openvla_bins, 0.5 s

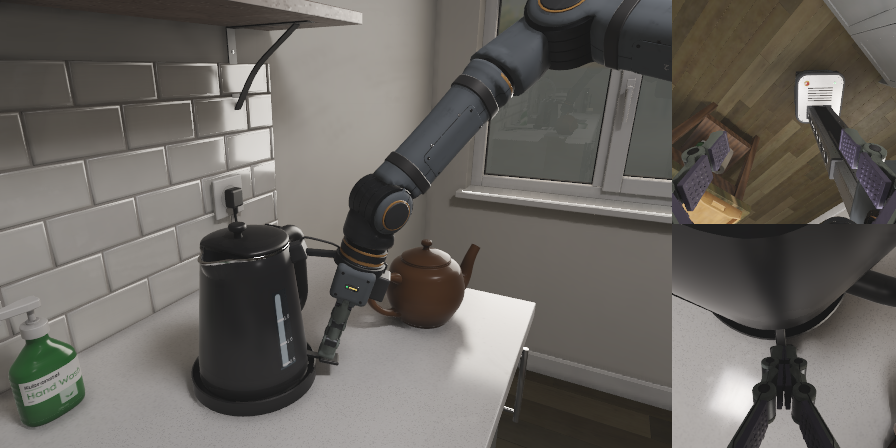R -10 178 665, -30 89 34, 13 -32 94, 0. L 373 63 -160, 1 95 32, -25 -30 92, 106. Camera 428, -1 -95 -32

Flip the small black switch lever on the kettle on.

135 102 118 125 130 106 103 128 128 128 128 128 128 255
